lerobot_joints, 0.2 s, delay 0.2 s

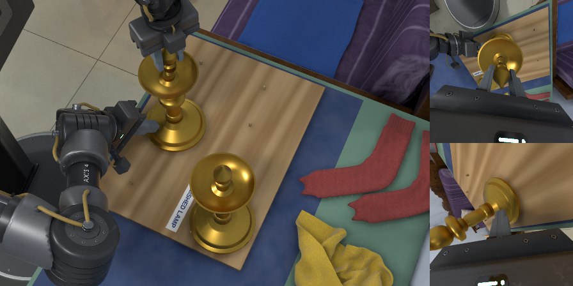R joints 80 8 -114 125 -37 -60 39, 400 63 840, 45 55 -70, -44 -54 -71, 0. L joints 124 16 -107 116 -69 26 149, 441 104 1052, 0 0 -100, 66 75 0, 31. Torso joints 705. Camera 710 -479 1983, -13 42 -90, 96 28 -1
{"right_j1.pos": 80.1, "right_j2.pos": 8.4, "right_j3.pos": -114.2, "right_j4.pos": 125.3, "right_j5.pos": -37.1, "right_j6.pos": -60.1, "right_j7.pos": 38.7, "right_grip.pos": 0, "left_j1.pos": 123.9, "left_j2.pos": 15.8, "left_j3.pos": -106.7, "left_j4.pos": 116.3, "left_j5.pos": -69.1, "left_j6.pos": 26.2, "left_j7.pos": 148.9, "left_grip.pos": 28, "t1.pos": 705.4}

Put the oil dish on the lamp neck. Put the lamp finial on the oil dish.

{"right_j1.pos": 79.3, "right_j2.pos": 7.8, "right_j3.pos": -114.2, "right_j4.pos": 123.8, "right_j5.pos": -36.6, "right_j6.pos": -60.4, "right_j7.pos": 38.2, "right_grip.pos": 0, "left_j1.pos": 123.7, "left_j2.pos": 15.9, "left_j3.pos": -106.0, "left_j4.pos": 117.4, "left_j5.pos": -69.1, "left_j6.pos": 26.0, "left_j7.pos": 152.1, "left_grip.pos": 0, "t1.pos": 705.6}
